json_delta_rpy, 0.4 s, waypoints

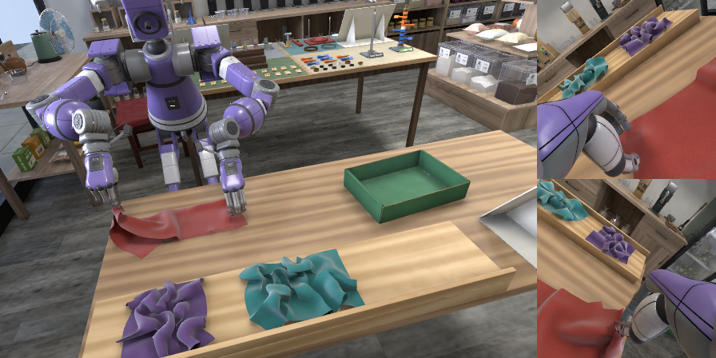R 673 -145 133, 0 0 -100, 100 0 0, 0, tips 15 41 123, 16 55 124, 7 45 63, -10 44 55. L 666 161 43, 0 0 -100, -100 0 0, 38, tips 15 -24 123, 21 -77 125, 4 -79 125, -12 -75 122. Base. Camera 1447 140 658, -81 14 -57, 22 97 -7

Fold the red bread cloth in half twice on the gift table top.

{"right": {"position": {"x": 0.4, "y": 0.4, "z": 0.4}, "rotation": {"roll": -0.1, "pitch": 0.1, "yaw": 0.0}, "thumb": {"thumb_x": 1.6, "thumb_y": 12.2, "thumb_z": -4.4}, "index": {"index_x": 2.5, "index_y": -13.9, "index_z": -5.9}, "middle": {"middle_x": 0.0, "middle_y": -0.2, "middle_z": 0.3}, "ring": {"ring_x": 0.0, "ring_y": -0.6, "ring_z": 0.3}}, "left": {"position": {"x": 0.9, "y": -0.2, "z": -2.3}, "rotation": {"roll": 0.0, "pitch": -0.7, "yaw": 0.0}, "grip": 0.43, "thumb": {"thumb_x": -0.2, "thumb_y": 3.9, "thumb_z": 1.2}, "index": {"index_x": 0.0, "index_y": 1.1, "index_z": 0.3}, "middle": {"middle_x": 0.0, "middle_y": 2.0, "middle_z": 0.0}, "ring": {"ring_x": -0.1, "ring_y": 0.7, "ring_z": 0.0}}, "base": {"forward": 0.2, "left": 0.5, "turn_left": 0.0}}
